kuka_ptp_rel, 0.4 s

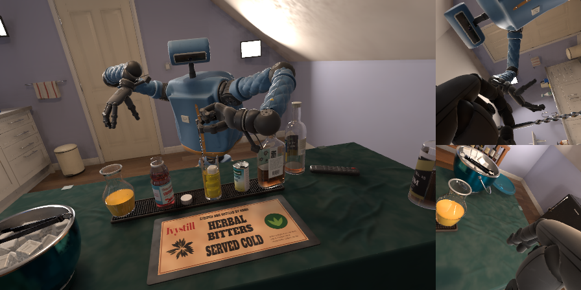R joints 125 15 -88 98 -104 90 -98, 562 1 1018, 0 0 -100, 100 0 0, 96, tips 17 -13 122, 29 106 123, 6 107 125, -18 107 121. L joints -32 116 18 74 30 92 2, 552 387 1032, 64 -75 -19, 67 66 -34, 0, tips 17 -37 107, 24 -51 109, 6 -45 63, -14 -43 56. Torso joints 217. Camera 1030 834 1218, -74 -57 -37, -58 81 -9

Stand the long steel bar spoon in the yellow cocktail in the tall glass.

L: PTP_REL {A1 0.04, A2 -0.15, A3 0.04, A4 0.09, A5 -0.01, A6 0.07, A7 -0.15}
L: GRIP(0.2)
L: SET_thumb({thumb_x -2.6, thumb_y 8.1, thumb_z 3.1})
L: SET_index({index_x 1.0, index_y -8.8, index_z 5.6})
